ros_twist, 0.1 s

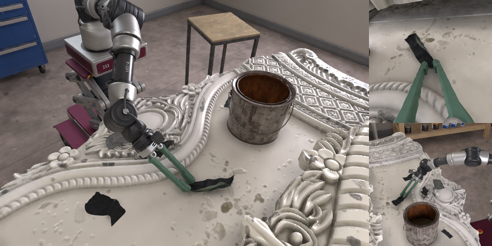R 850 -211 738, 73 28 -63, 35 -94 -1, 13. Camera 1153 -535 1370, -52 52 -67, 69 73 3

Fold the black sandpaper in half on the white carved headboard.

twist: {linear: {x: 0.000, y: 0.000, z: 0.000}, angular: {x: 0.00, y: 0.00, z: 0.00}}
gripper: {position: 0.012}
